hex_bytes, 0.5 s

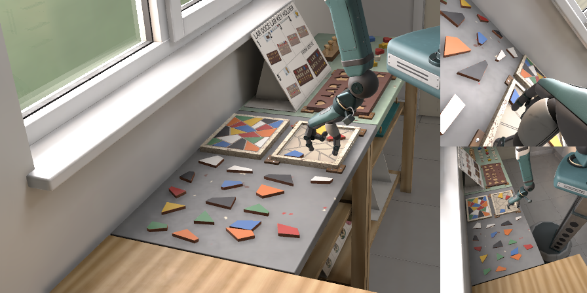R 220 809 1584, 4 100 6, -86 0 52, 35, tips 15 12 124, 15 82 125, 6 43 74. Base. Camera 866, -4 44 90, 100 8 0

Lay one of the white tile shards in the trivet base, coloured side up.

B326B28EC7C882761EA15800800800800800800800800800800800800
